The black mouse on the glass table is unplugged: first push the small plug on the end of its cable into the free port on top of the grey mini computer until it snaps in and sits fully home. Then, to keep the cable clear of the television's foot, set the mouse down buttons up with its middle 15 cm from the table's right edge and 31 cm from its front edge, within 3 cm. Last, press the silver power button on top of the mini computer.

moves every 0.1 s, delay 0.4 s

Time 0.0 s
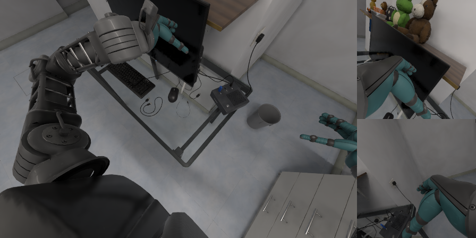C568 R611596283451552570580495559096t515488623i521606624m504606625r487607622e585614158 L496569352577557528533502406096t515512623i521394624m504394625r487393622e387584326

hold
Lm500502500
Li498500500m500519499r500511501
Li496500500m500544485r500542494
Li495500500m502556462r502564467
Lm502542456r503552448
Li498500500m502519468r503525455
Lr501503475
Lm500501494r500500492
Lm500500495r500499496
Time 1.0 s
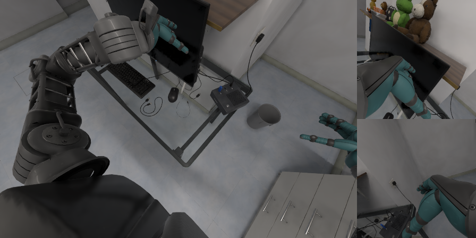C568 R611596283451552570580495559096t515488623i521606624m504606625r487607622e585614158 L496569352577557528533502406076t515512623i517395624m505447600r488449604e387584326

L502506499500499500500r500500498
L505515497499498501500
L508525496498496502500
L510531495498495503500
L512537495498494503500
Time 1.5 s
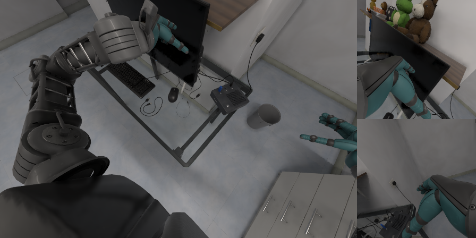C568 R611596283451552570580495559096t515488623i521606624m504606625r487607622e585614158 L496569352577557528533502406072t515512623i516395624m506457575r490460567e387584326

L513543495497493504500
L513546494497492505500
L514546494497492505500e524524500
L514547494497492504500
L513547494496491505500
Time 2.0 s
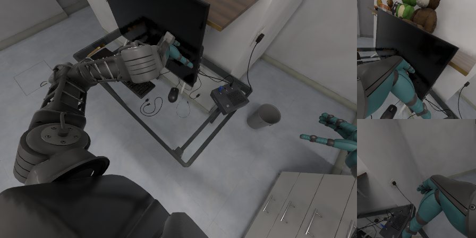C568 R611596283451552570580495559096t515488623i521606624m504606625r487607622e585614158 L501586350572562532541500409072t515512623i516395624m506457574r490460566e394593328

L513547493496491505500
L513546493496491505500
L512545495496490506500e525520492
L512545497496490505500e524517492
L512545500497492505500e520516491
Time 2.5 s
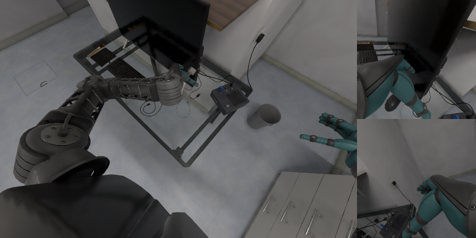C568 R611596283451552570580495559096t515488623i521606624m504606625r487607622e585614158 L507611347560570538555499416072t515512623i516395624m506457574r490460566e408607326

L512545503497493504500e517516490
L511543507498494503500e515513490
L511540510498495503500e513511492
L509535512498497502500e511508494
L508529512499498501500e508506495
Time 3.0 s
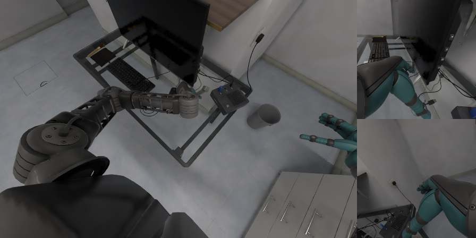C568 R611597283451552570580495559096t515488623i521606624m504606625r487607622e585614158 L514636346547578543568499427072t515512623i516395624m506457574r490460566e421619322

L506523510499498501500e507504496
L505518508
L504511505
hold
hold
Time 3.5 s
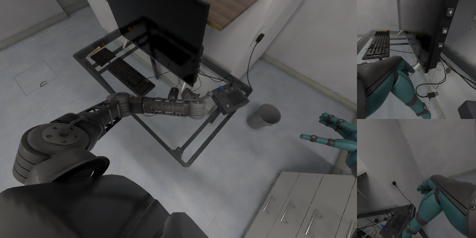C568 R611596283451552570580495559096t515488623i521606624m504606625r487607622e585614158 L519656351540581544573500432072t515512623i516395624m506457574r490460566e428624317

L500500501t500499500i500501500
L502502503t500488501i500511501
L505505506t500489501
L508508509t500487499i499515495
L510510510t500489494i499514488
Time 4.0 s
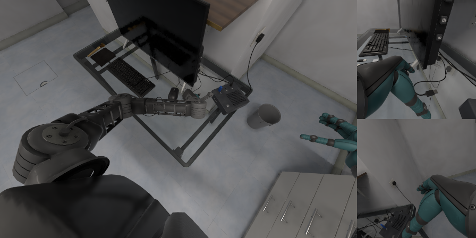C568 R611596283451552570580495559096t515488623i521606624m504606625r487607622e585614158 L520660353540581543574500432072t515512623i516395624m506457574r490460566e430625316

L510512510t500487486i501515483
L508514510t501488484i502511487
L507514508500501500500t501489488i502510494
L506513507t501487494i501509499
L504511505t500495498i500503499m500500499r500500499
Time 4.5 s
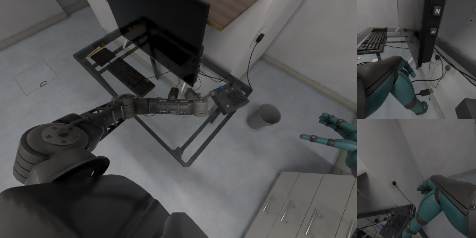C568 R611596283451552570580495559096t515488623i521606624m504606625r487607622e585614158 L523664357540581543574500432042t515494621i515417617m506457574r490460566e433625316

L503510503t500497499i500503500m501500500r500500501
L502508501m500500501r500500501e502499500
L501506501t500499500m500500501r500500501
Lt501497500
L500501500t501495499i501506498m500500498r500500498
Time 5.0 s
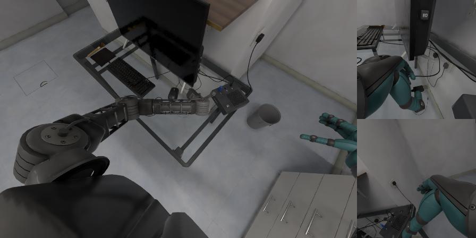C568 R611596283451552570580495559096t515488623i521606624m504606625r487607622e585614158 L527670361540581543573500432020t516478606i517430607m506457574r490460565e436626315

Lt500498500i500501500m500500499r500500499
Lt500497499i501504499m500500499r500500499
Lt500501501i500497501m500500501r500500501
hold
Li499497501
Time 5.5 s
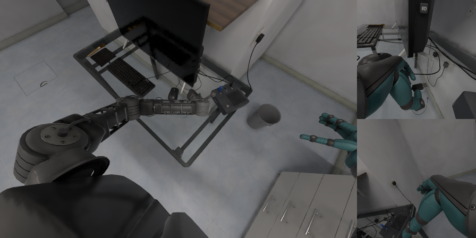C568 R611597283451552570580495559096t515488623i521606624m504606625r487607622e585614158 L527673361540581543573500432014t517474606i517434607m506457574r490460566e437626315

L500502500
Lt500495500i500505500
L500501500
Li501505500
Li501505500
Lt500499500i500505500
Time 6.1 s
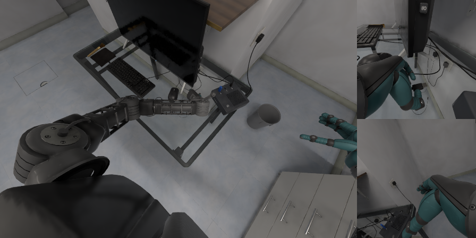C568 R611597283451552570580495559096t515488623i521606624m504606625r487607622e585614158 L527673361540581543573500432016t517475607i517431608m506457574r490460566e437626315

Lt500499500i500505500
Lt500497500i500505500
Lt500496500i500505500
Lt501500500i500505500
L500501500t501498498i501503498
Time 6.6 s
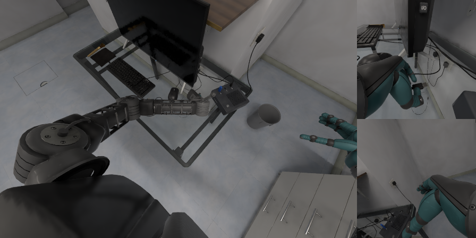C568 R611597283451552570580495559096t515488623i521606624m504606625r487607622e585614158 L527673361540581543573500432007t517470607i518439608m506457574r490460566e437626315

Lt501494497i501506497m500500498r500500498
Lt501490496i502509495m500500497r500500497
Lm500500497
Lm500500497r500500497
Lt500490495m500500497r500500497
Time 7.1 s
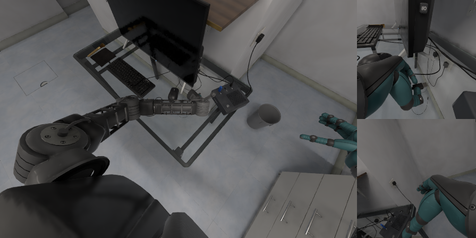C568 R611597283451552570580495559096t515488623i521606624m504606625r487607622e585614158 L527673361540581543573500432004t518469607i518442609m506457574r490460566e437626315

Lm500500497
Lm500500497r500500497
hold
L500498500m500500497r500499497
L501494499
L502488498500500501500m500500497r500499498
L504483497500500504500
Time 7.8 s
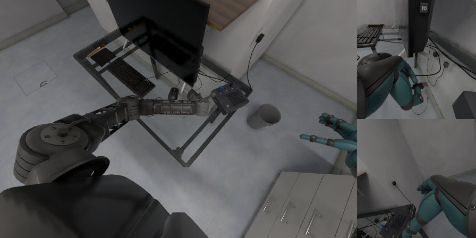C568 R611597283451552570580495559096t515488623i521606624m504606625r487607622e585614158 L527673361540581543573500432004t518468607i519442609m506457567r490460560e437626315

L507478496500501507500m500499498r500499498
L510474494499501511500
L512473493499501514500
L512475493499502516500e528486506
L512478493499502516500
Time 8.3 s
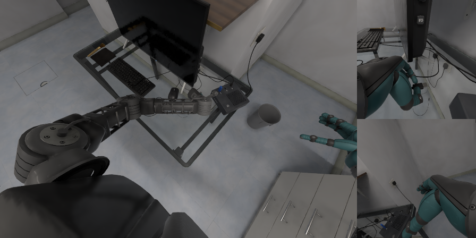C568 R611597283451552570580495559096t515488623i521606624m504606625r487607622e585614158 L528667360537583543573503432004t517468607i519442609m506456564r490458557e439625315

L513479494499502515500e528494494
L513482494499502513500e529517469
L511487494499501513500e530528453
L508491493499500513500e529519458
L508491496500501511500e524507472
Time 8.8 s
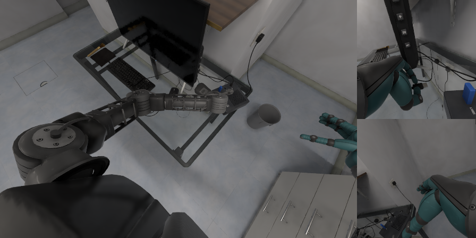C568 R611596283451552570580495559096t515488623i521606624m504606625r487607622e585614158 L534654357515590541567521429004t517468607i519442609m506456563r490458556e451619318

L507491499500501509500e518501482
L503495499e510500490
hold
L500501499
hold
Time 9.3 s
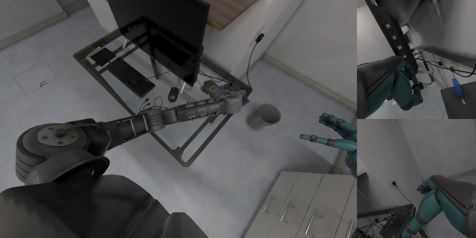C568 R611596283451552570580495559096t515488623i521606624m504606625r487607622e585614158 L538647354495592538560533427004t517468607i519442609m506456563r490458556e467627300

hold
L500500501
L499500501 B500500499
L497500501 B500500498
L496500501500499501500 B500500497
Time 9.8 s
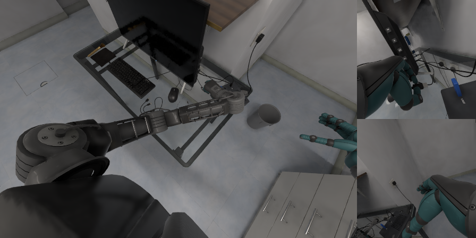C568 R611597283451552570580495559096t515488623i521606624m504606625r487607622e585614158 L539646353493592538559535427004t517468607i519442609m506456563r490458556e469627298

L495500502 B500500496
L495500503500499500500 B500500494
L494500503e497504498 B500500493
L492500503500498500500e497505497 B500500492
L491500504500498500500e496504497 B500500492
L490500505500498500500e495504498 B500500490
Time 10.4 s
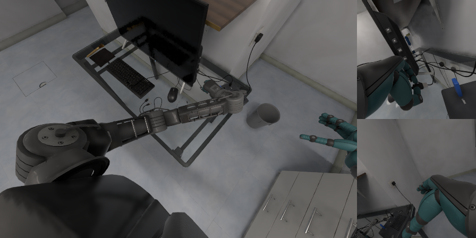C568 R611597283451552570580495559096t515488623i521606624m504606625r487607622e585614158 L537646354492592538559535427004t517468607i519442609m506456563r490458556e468627298

L489500505500498500500e495504498 B500500489
L488500505500498500500e494505498 B500500488
L487500506500497500500e494504498 B500500487
L486500506500497500500e494505498 B500500486
L485500506500497500500e493505498 B500500486
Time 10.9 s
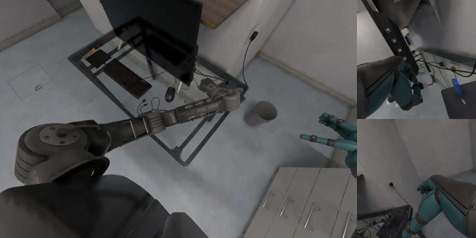C568 R611596283451552570580495559096t515488623i521606624m504606625r487607622e585614158 L533646356491592538561535429004t517468607i519442609m506456563r490458556e466629297

L484500506501497500500e492505498 B500500485
L482500506501497500500e492505497 B500500483
L482500506500496501500e492506497 B500500482
L481500507500496501500e493505497 B500500482
L480500507500496500500e491506497 B500500481
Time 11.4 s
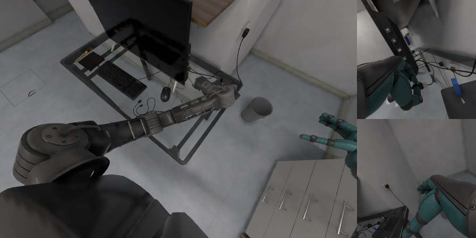C568 R611596283451552570580495559096t515488623i521606624m504606625r487607622e585614158 L525646359489592537565535432004t517468607i519442609m506456563r490458556e463632296

L479500507500496500500e490505497 B500500480
L478501506500496500500e490506497 B500500480
L478500506500496500500e490505497 B500500479
L477500506500496500500e490505496 B500500478
L476499506500495500500e490505496 B500500478
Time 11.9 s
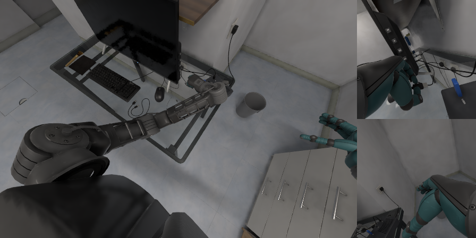C568 R611596283451552570580495559096t515488623i521606624m504606625r487607622e585614158 L515646363487592537569535437004t517468607i519442609m506456563r490458556e458635294

L475500505500495500500e490506496 B500500478
L475500505500495500500e490505496 B500500477
L475500505500495501500e489505496 B500500476
L474500505500495501500e489505496 B500500476
L473500504500495500500e488505496 B500500476
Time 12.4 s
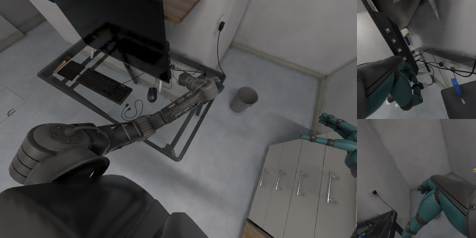C568 R611597283451552570580495559096t515488623i521606624m504606625r487607622e585614158 L503646366484592535574535442004t517468607i519442609m506456563r490458556e453638292

L473500503500495500500e488504496 B500500475
L473500503500495500500e489504495 B500500475
L473500503500495500500e489504495 B500500475
L473500502500495501500e488504495 B500500475
L472500502500495501500e488504495 B500500475
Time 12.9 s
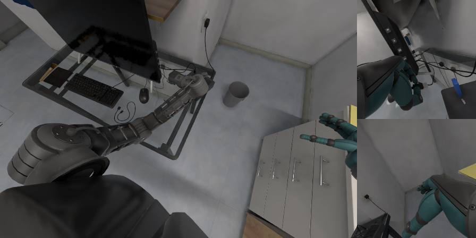C568 R611596283451552570580495559096t515488623i521606624m504606625r487607622e585614158 L488646368481592533579535449004t517468607i519442609m506456563r490458556e447640290

L472501501500495500500e488504494 B500500475
L473500500500495500500e489504494 B500500475
L473500500500495500500 B500500475
L473500500500495500500 B500500475
L472500499500495500500 B500500475
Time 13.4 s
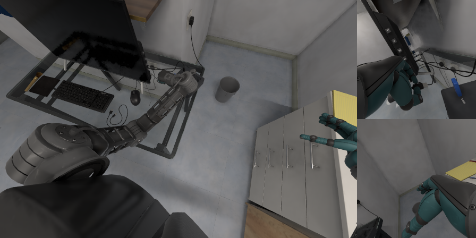C568 R611597283451552570580495559096t515488623i521606624m504606625r487607622e585614158 L473646370477592531583535457004t517468607i519442609m506456563r490458556e440643288

L473500498500495500500 B500500475
L474500498500495500500e491503492 B500500476
L474500498500495501500 B500500476
L474500497500495501500 B500500477
L474500497500495500500 B500500477
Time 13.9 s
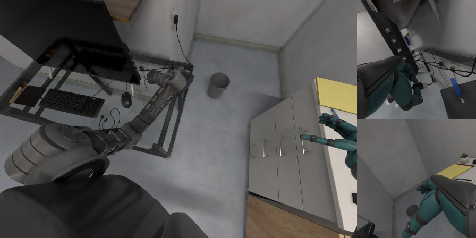C568 R611596283451552570580495559096t515488623i521606624m504606625r487607622e585614158 L458646369475592529587535465004t517468607i519442609m506456563r490458556e434644285

L475499496500495500500 B500500477
L477500496500496500500 B500500478
L478500496500496500500 B500500479
L478500496500496500500 B500500479
L478500495500496500500 B500500480
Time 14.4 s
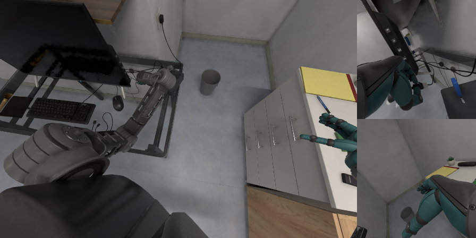C568 R611596283451552570580495559096t515488623i521606624m504606625r487607622e585614158 L444646368472592527590535473004t517468607i519442609m506456563r490458556e428646281

L479500495500496500500 B500500481
L480500495500496500500 B500500481
L481499495500496501500 B500500482
L482500495500497501500 B500500483
L483500496500497500500 B500500484
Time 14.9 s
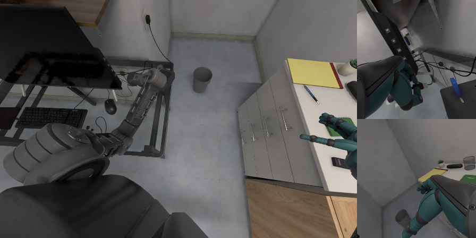C568 R611597283451552570580495559096t515488623i521606624m504606625r487607622e585614158 L432646365470592524592535480004t517468607i519442609m506456563r490458556e423646278

L484500495500497500500 B500500485
L485500495500497500500 B500500486
L486500496500497500500 B500500487
L487500496500497500500 B500500487
L489500496500498500500 B500500488
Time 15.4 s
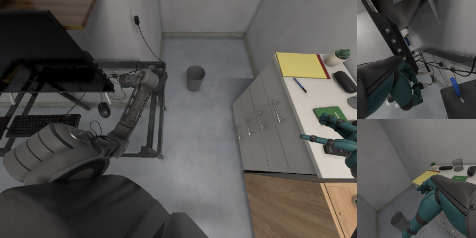C568 R611597283451552570580495559096t515488623i521606624m504606625r487607622e585614158 L421646363468592522593535486004t517468607i519442609m506456563r490458556e419646275

L490500496500498500500 B500500490
L491500497500498500500 B500500491
L491500497 B500500492
L492500497500499500500 B500500493
L494500497500499500500 B500500494
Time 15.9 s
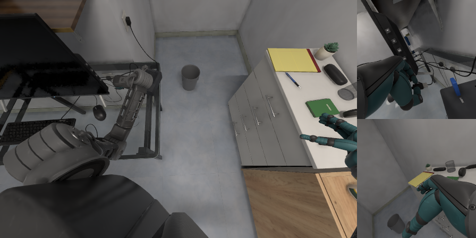C568 R611597283451552570580495559096t515488623i521606624m504606625r487607622e585614158 L414646360467592521593535491004t517468607i519442609m506456563r490458556e416647272

L496500498500499500500 B500500495
L496500499500499500500 B500500496
B500500497
L498500499
hold
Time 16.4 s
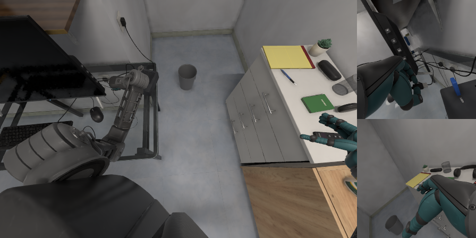C568 R611597283451552570580495559096t515488623i521606624m504606625r487607622e585614158 L410646359467592520593535493004t517468607i519442609m506456563r490458556e415647270

L500500500
hold
hold
L501497504496499499500e511501507
L502495507492499498500e523501514
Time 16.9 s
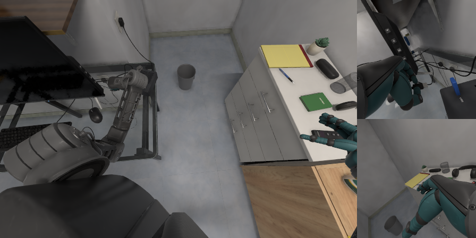C568 R611597283451552570580495559096t515488623i521606624m504606625r487607622e585614158 L408646358467592520594535494004t517468607i519442609m506456563r490458556e414647270

L503493511489499496500e533500520
L502491513487498496500e540497525
L502491515485498496500e545493531
L503490517484498495500e545487535
L504490518483497495500e543482537
L504491519483497495500e538477538
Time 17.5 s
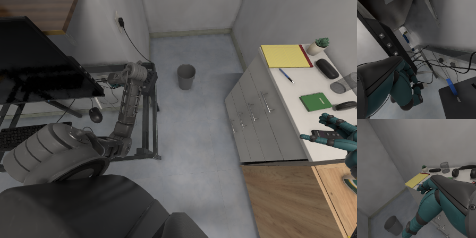C568 R611597283451552570580495559096t515488623i521606624m504606625r487607622e585614158 L409644361471595507595530491004t517468607i519442609m506456563r490458556e423647275

L504492519483498495500e533474537
L504491519483498495500e528470537
L505492520483498495500e524466537
L506493521483498495500e520462536
L507495523483498495500e515459537
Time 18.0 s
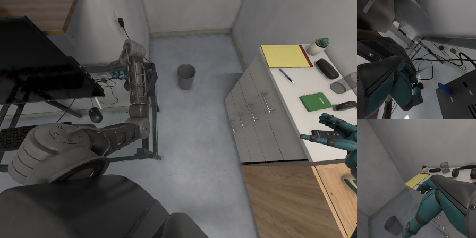C568 R611596283451552570580495559096t515488623i521606624m504606625r487607622e585614158 L411639369480595476598517489004t517468607i519442609m506456563r490458556e446639294

L507498525483498494500e508455537
L507504526484501493500e498458534
L505509524487504493500e491465527
L502517514493508493500e497483512
L500522505499510493500e507499497
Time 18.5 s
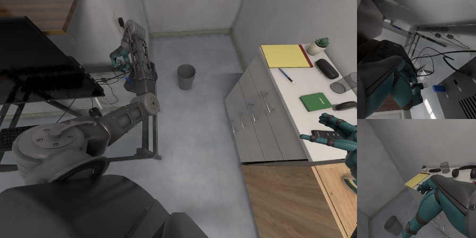C568 R611597283451552570580495559096t515488623i521606624m504606625r487607622e585614158 L415635380491583445599503490004t517468607i519442609m506456563r490458556e458619314

L500522500502510494500e510508491
L500518500502509495500
L500512501501507496500
L500508501501505497500
L500505500
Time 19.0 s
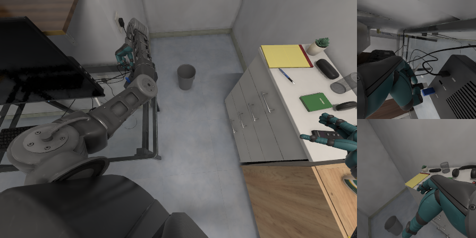C568 R611597283451552570580495559096t515488623i521606624m504606625r487607622e585614158 L416643387494574433597489479004t517468607i519442609m506456563r490458556e458605325

hold
hold
hold
L500502501500494500500
L501505502499489501500
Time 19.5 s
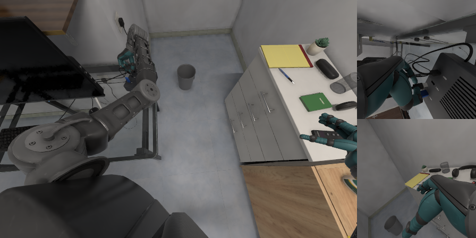C568 R611597283451552570580495559096t515488623i521606624m504606625r487607622e585614158 L416648388492576435594484469004t517468607i519442609m506456563r490458556e460609322

L501506502500491501500
L502506502501496502500
L503507501502499502500
L503507501502500502500
hold
L500501501
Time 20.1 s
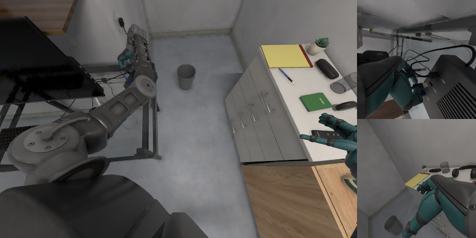C568 R611597283451552570580495559096t515488623i521606624m504606625r487607622e585614158 L417650388498576435597485479004t517468607i519442609m506456563r490458556e457607325

hold
hold
L499500499501500500500
L499501498
L499502497501500499500
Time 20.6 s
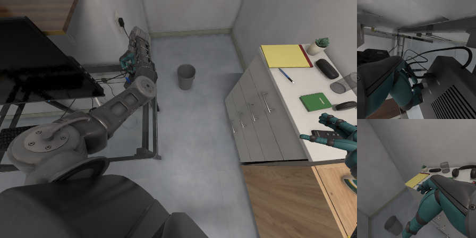C568 R611597283451552570580495559096t515488623i521606624m504606625r487607622e585614158 L418652389497577436597488480004t517468607i519442609m506456563r490458556e457607324

hold
L499501499500500500500
hold
L499501499
L499501499
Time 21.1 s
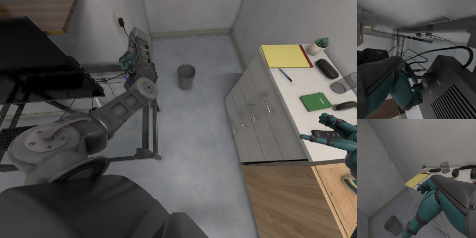C568 R611597283451552570580495559096t515488623i521606624m504606625r487607622e585614158 L417653388497578437597487480004t517468607i519442609m506456563r490458556e457608324

L499501498
L499501498
L499501499
L499501499
hold
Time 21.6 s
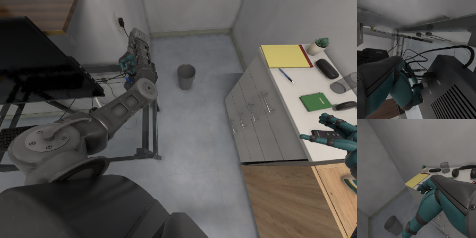C568 R611597283451552570580495559096t515488623i521606624m504606625r487607622e585614158 L417653388497578437597488480004t517468607i519442609m506456563r490458556e458609323

hold
hold
L500500501
L501501501
L501501502
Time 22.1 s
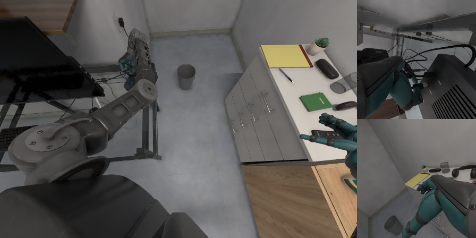C568 R611597283451552570580495559096t515488623i521606624m504606625r487607622e585614158 L416654387497578437597487480004t517468607i519442609m506456563r490458556e458610322

L502501502
L502501502
L502502502
hold
L502502501
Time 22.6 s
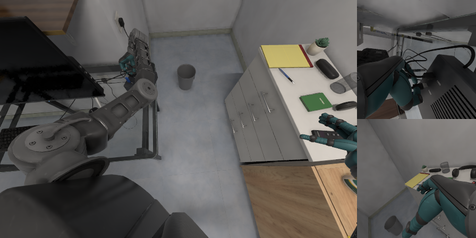C568 R611597283451552570580495559096t515488623i521606624m504606625r487607622e585614158 L417654387497578437597488480004t517468607i519442609m506456563r490458556e457609323

L502502501
L502503501
hold
hold
hold
